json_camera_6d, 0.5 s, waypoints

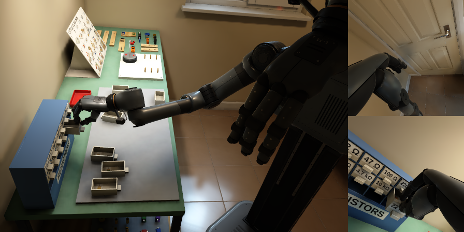R -341 17 982, -59 62 52, -80 -50 -33, 2, tips 16 36 123, 24 55 125, 6 55 124, -14 43 56. L 134 12 390, -10 79 61, 75 -34 57, 96, tips 17 13 122, 29 -106 123, 6 -107 125, -18 -107 121. Camera 812, 11 -79 -61
{"right": {"position": [-0.341, 0.017, 0.982], "rotation": [-0.056, 0.608, -0.792, -0.802, -0.500, -0.327], "gripper": 0.002, "thumb": [0.016, 0.036, 0.123], "index": [0.024, 0.055, 0.125], "middle": [0.006, 0.055, 0.124], "ring": [-0.014, 0.043, 0.056]}, "left": {"position": [0.134, 0.012, 0.390], "rotation": [-0.655, -0.513, 0.555, 0.749, -0.340, 0.569], "gripper": 0.096, "thumb": [0.017, 0.013, 0.122], "index": [0.029, -0.106, 0.123], "middle": [0.006, -0.107, 0.125], "ring": [-0.018, -0.107, 0.121]}}

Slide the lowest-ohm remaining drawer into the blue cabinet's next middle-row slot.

{"right": {"position": [-0.301, 0.035, 1.001], "rotation": [-0.275, 0.561, -0.780, -0.590, -0.740, -0.324], "gripper": 0.015, "thumb": [0.017, 0.031, 0.123], "index": [0.025, 0.064, 0.125], "middle": [0.006, 0.062, 0.124], "ring": [-0.013, 0.041, 0.065]}, "left": {"position": [0.135, 0.011, 0.391], "rotation": [-0.666, -0.508, 0.545, 0.738, -0.347, 0.578], "gripper": 0.096, "thumb": [0.017, 0.013, 0.122], "index": [0.029, -0.106, 0.123], "middle": [0.006, -0.107, 0.125], "ring": [-0.018, -0.107, 0.121]}}
